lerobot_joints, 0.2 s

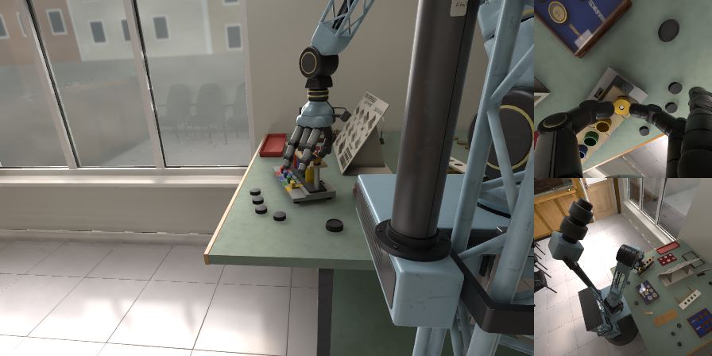R joints -17 22 21 124 -13 36 -94, 485 303 143, 0 0 -100, -79 62 0, 21, tips 0 -25 158, 30 112 167, 0 20 160, -30 107 170. Torso joints 529. Base. Camera -404 337 441, 92 13 -38, 12 -99 -5
{"j1.pos": -17.1, "j2.pos": 22.1, "j3.pos": 21.3, "j4.pos": 123.7, "j5.pos": -13.2, "j6.pos": 36.2, "j7.pos": -94.2, "grip.pos": 14, "thumb_x.pos": 0.0, "thumb_y.pos": -25.1, "thumb_z.pos": 158.3, "index_x.pos": 30.3, "index_y.pos": 111.6, "index_z.pos": 167.5, "middle_x.pos": 0.0, "middle_y.pos": 19.5, "middle_z.pos": 160.0, "ring_x.pos": -30.3, "ring_y.pos": 106.5, "ring_z.pos": 170.1, "t1.pos": 529.5, "forward.pos": 0.0, "left.pos": 0.0, "turn_left.pos": 0.0}

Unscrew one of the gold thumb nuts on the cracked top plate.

{"j1.pos": -12.6, "j2.pos": 23.0, "j3.pos": 26.6, "j4.pos": 123.6, "j5.pos": -16.9, "j6.pos": 36.7, "j7.pos": -114.1, "grip.pos": 4, "thumb_x.pos": 0.0, "thumb_y.pos": -18.7, "thumb_z.pos": 155.2, "index_x.pos": 30.3, "index_y.pos": 105.0, "index_z.pos": 171.6, "middle_x.pos": 0.0, "middle_y.pos": 10.0, "middle_z.pos": 156.0, "ring_x.pos": -30.3, "ring_y.pos": 98.6, "ring_z.pos": 174.6, "t1.pos": 529.7, "forward.pos": 0.0, "left.pos": 0.0, "turn_left.pos": 0.0}
